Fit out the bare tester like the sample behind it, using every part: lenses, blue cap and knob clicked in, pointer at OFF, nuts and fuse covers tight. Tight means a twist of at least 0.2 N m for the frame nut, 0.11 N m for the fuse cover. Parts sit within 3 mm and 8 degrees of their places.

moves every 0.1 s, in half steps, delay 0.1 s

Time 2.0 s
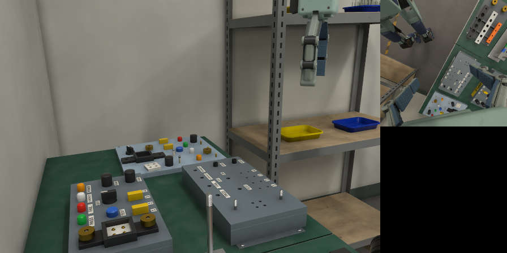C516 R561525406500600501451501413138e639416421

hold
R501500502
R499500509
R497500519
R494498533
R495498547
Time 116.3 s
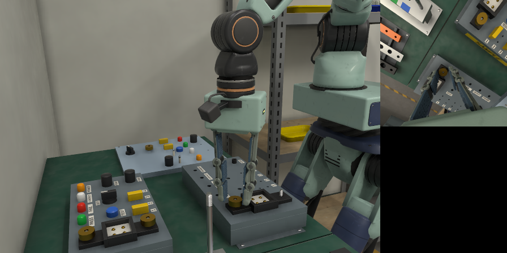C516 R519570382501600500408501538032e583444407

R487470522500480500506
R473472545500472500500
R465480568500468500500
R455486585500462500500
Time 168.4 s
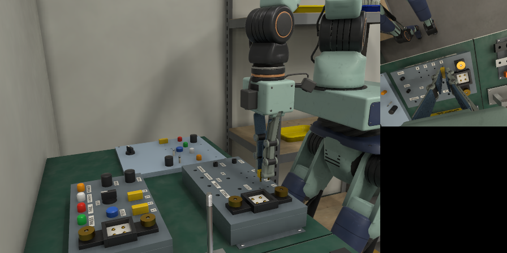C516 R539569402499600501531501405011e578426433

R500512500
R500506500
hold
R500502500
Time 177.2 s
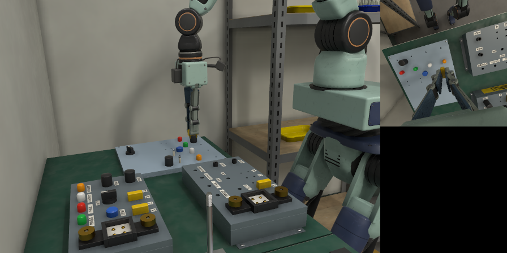C516 R503563461499600501531502405011e559426457

R562498408
R560500409
R559500407
R559506411
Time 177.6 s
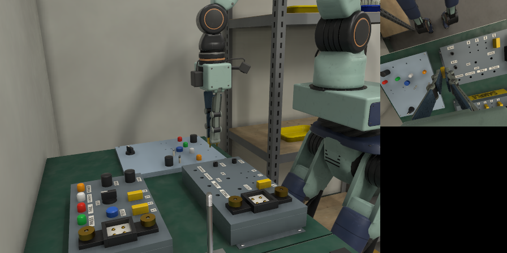C516 R516563441499600501531502405011e568423450

R558510414
R552514425
R545516436
R533518454
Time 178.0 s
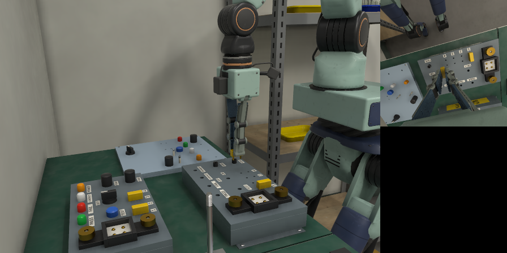C516 R528565422499600502531502405011e574423443

R518518471
R509518485
R504518494
R502512499
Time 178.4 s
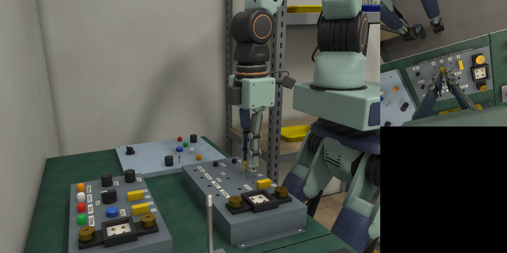C516 R533569415500600501531501405011e574425439

R501508502
hold
R500502500
hold
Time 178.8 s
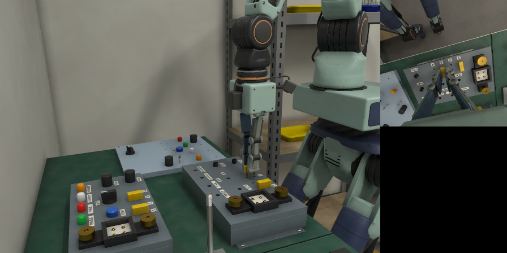C516 R533571415500600501531501405011e573426438

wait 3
R501502502
R501506502
R500508500
R500508500
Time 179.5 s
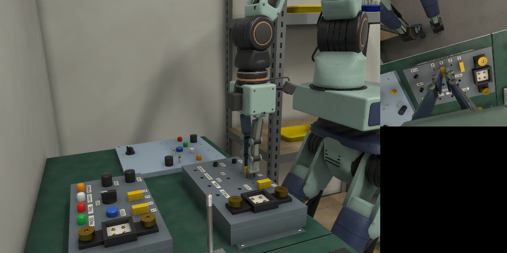C516 R534572415500600501531501405011e572426437

R500506500
hold
hold
hold
R500506500
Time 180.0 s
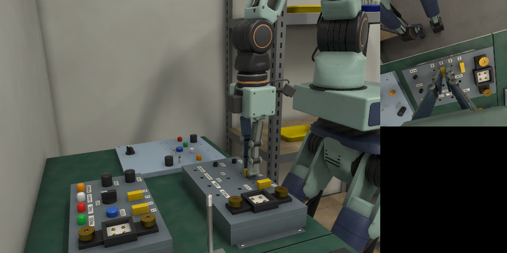C516 R534573415500600501531501405011e571427437

R501512502
R500510500
R500504500
hold
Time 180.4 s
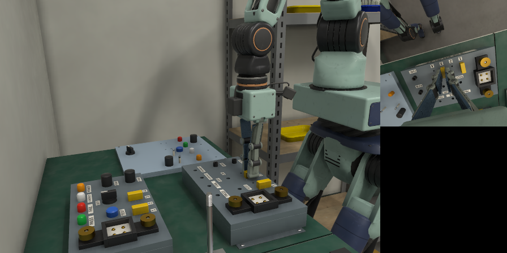C516 R534574415500600501531501405011e570427436

hold
R500502500500500500514
R500502500500500500508
hold
hold
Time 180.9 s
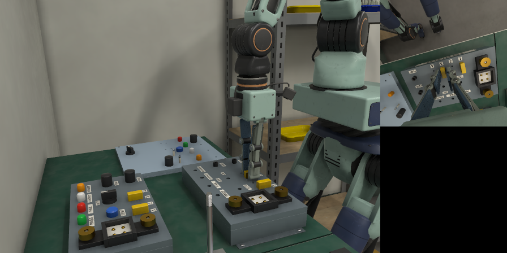C516 R534574415499600501531501405018e570428436

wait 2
R500492500
R500482500
R499470503
R496462510500500500508
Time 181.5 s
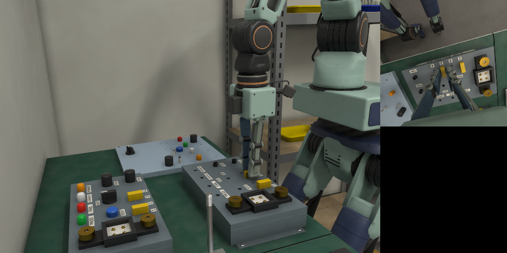C516 R534573415499600501531501405019e571427437

R486462529
R474470554
R460478577
R452484589
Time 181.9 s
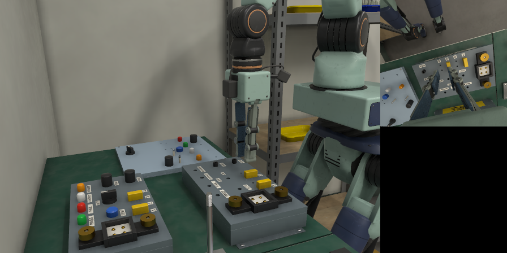C516 R531566420499600501531501405027e575422444

R448490596
R448494601e475500529
R448500601e471506525
R449504598e466510527
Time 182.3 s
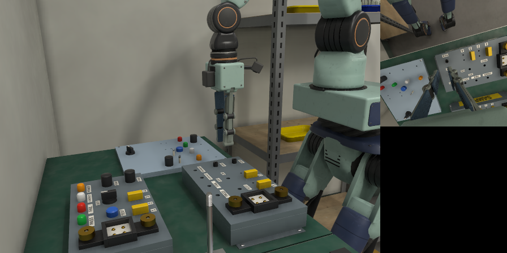C516 R520562442500600500531500405027e570422452

R450508600e458512530
R449510598e456516531
R451516597e453520532
R452518595
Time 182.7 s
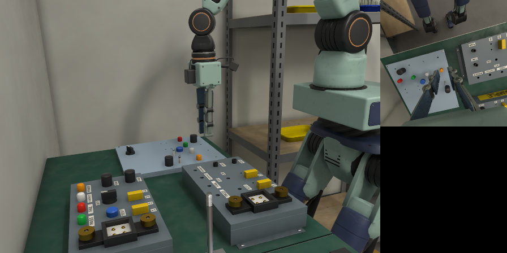C516 R509564464500600500531500405027e561424459

R452524595
R454532590
R462540571
R472546554
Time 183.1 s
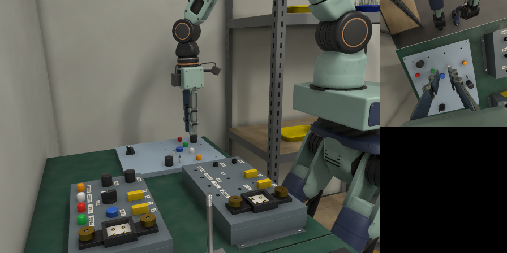C516 R499569484500600500531500405027e550431468

R486544529
R496538510
R500530500
R500522500
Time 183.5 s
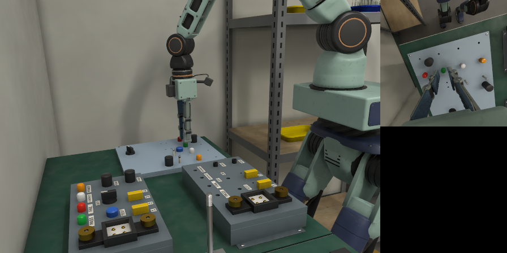C516 R495579492500600500531500405027e541438473

R500514500
R498508501
hold
hold
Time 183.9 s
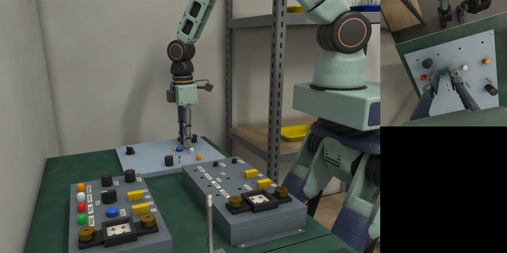C516 R495582492500600501531501405027e539440473

hold
hold
hold
R502500499500500500473
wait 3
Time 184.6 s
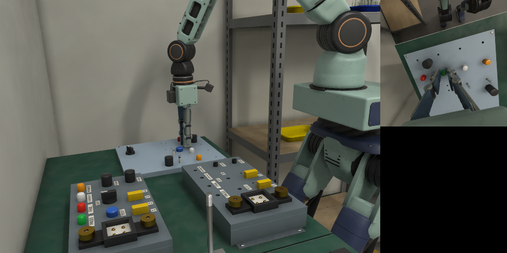C516 R495582492499600501531501405016e539439473

hold
hold
hold
hold
